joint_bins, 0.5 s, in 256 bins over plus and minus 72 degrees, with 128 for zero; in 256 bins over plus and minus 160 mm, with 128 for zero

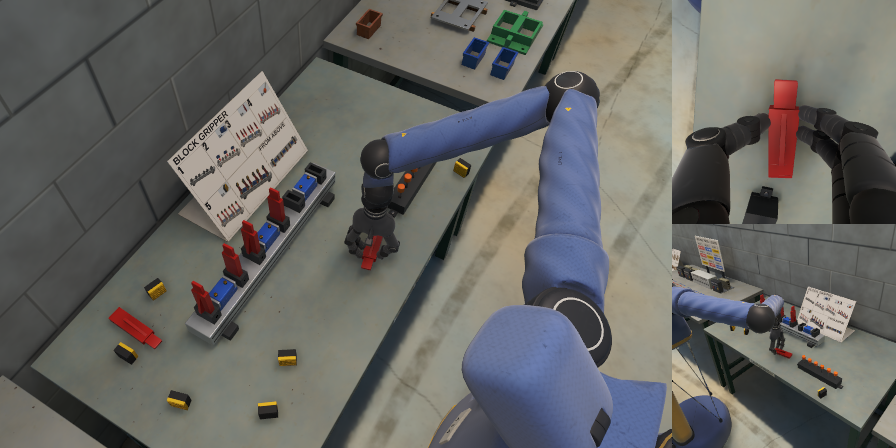R joints 103 79 -123 120 -71 -6 116, 528 -524 47, -1 4 -100, 97 23 0, 34, tips 0 -29 176, 15 27 177, -15 27 178. Torso joints 729. Base. Camera 198 259 1379, 28 -50 -82, -87 -49 0

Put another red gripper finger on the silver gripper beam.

129 134 140 120 140 171 126 32 128 128 128 128 128 128 128 127 128 128 128 128 128
